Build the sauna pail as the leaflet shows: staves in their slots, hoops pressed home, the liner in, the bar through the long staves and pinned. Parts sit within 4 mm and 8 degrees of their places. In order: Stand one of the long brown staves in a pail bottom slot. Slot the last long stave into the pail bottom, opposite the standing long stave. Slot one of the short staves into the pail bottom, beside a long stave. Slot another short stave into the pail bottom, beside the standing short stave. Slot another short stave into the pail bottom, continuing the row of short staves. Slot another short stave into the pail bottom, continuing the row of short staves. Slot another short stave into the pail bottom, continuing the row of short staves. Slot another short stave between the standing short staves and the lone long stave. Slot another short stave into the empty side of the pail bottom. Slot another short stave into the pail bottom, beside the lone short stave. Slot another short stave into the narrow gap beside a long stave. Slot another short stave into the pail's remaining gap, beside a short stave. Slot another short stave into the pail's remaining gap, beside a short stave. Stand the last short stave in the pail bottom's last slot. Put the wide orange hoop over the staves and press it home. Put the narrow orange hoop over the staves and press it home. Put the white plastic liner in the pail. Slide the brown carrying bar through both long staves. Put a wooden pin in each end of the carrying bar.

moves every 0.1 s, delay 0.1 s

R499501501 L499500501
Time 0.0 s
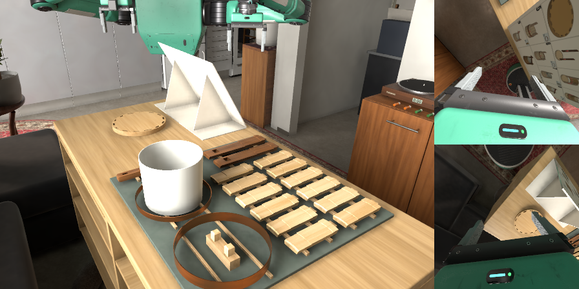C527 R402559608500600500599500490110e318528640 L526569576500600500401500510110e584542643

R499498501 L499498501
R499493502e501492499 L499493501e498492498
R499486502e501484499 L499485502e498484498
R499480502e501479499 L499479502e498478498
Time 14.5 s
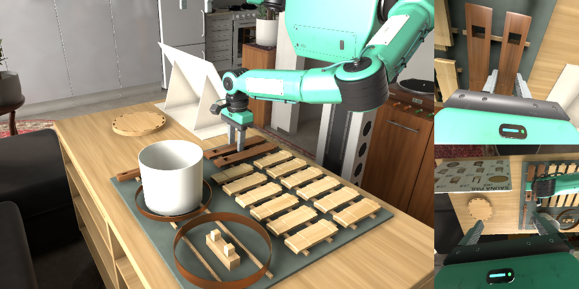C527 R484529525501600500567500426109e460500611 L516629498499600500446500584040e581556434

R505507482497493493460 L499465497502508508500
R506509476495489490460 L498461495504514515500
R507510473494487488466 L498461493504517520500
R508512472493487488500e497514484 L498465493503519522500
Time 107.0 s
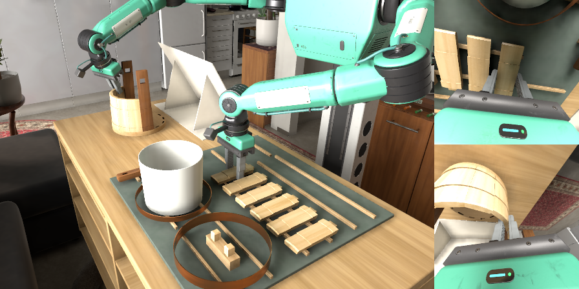C527 R407605563518591537415496553010e457519604 L513630458500600500445500584041e594547421

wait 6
L500499500
hold
L500499500
hold
hold
R501499500500500500500
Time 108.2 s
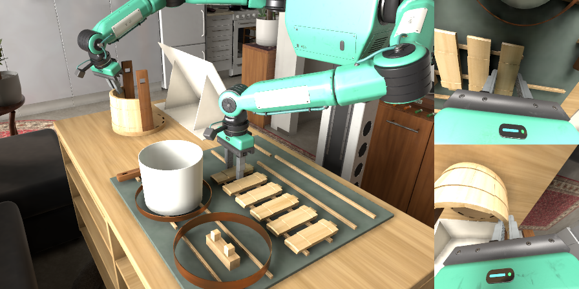C527 R407605563519591537415496553010e457519604 L513630458500600500445500584041e594547421

hold
hold
hold
R502498500500500500500
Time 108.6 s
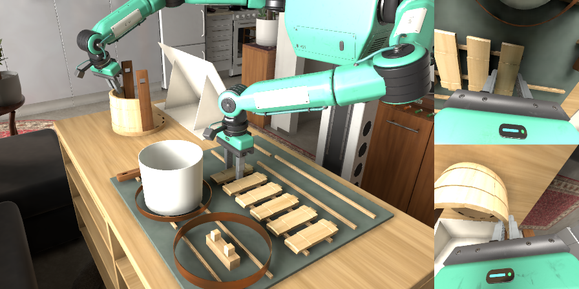C527 R406605563519591537415496553010e457519604 L513630458500600500445500584041e594547421

hold
hold
hold
hold
R502498500500500500518 L501495500
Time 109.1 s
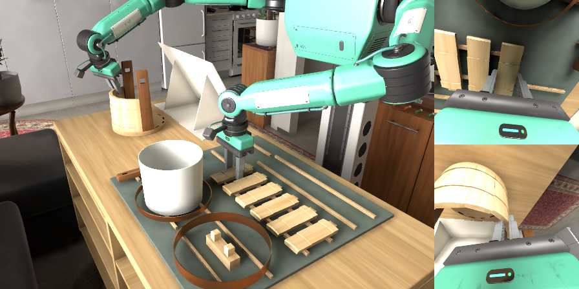C527 R406605563519591537415497553010e457519604 L513630458500600500445500584041e594547421

L501489500
L500482502501501501500
R502497500 L499478505501503502500
R501490498499500501500 L497477510502508504500
